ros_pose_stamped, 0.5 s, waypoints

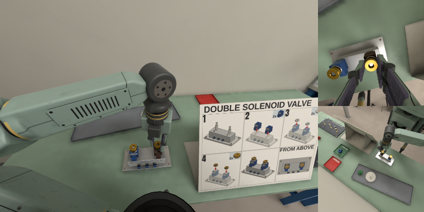R 472 9 107, 0 0 -100, -17 -99 0, 25. Base. Camera 241 1 476, 77 1 -64, 1 -100 0
pose: {position: {x: 0.4718, y: 0.0087, z: 0.1075}, orientation: {x: 0.996, y: -0.085, z: -0.001, w: 0.001}}
gripper: {position: 0.0250}
base: {forward: 0.0000, left: 0.0000, turn_left: 0.000}

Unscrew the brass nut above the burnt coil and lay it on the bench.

pose: {position: {x: 0.4725, y: 0.0086, z: 0.1084}, orientation: {x: 0.994, y: 0.113, z: 0.001, w: 0.002}}
gripper: {position: 0.0403}
base: {forward: 0.0001, left: -0.0001, turn_left: 0.000}
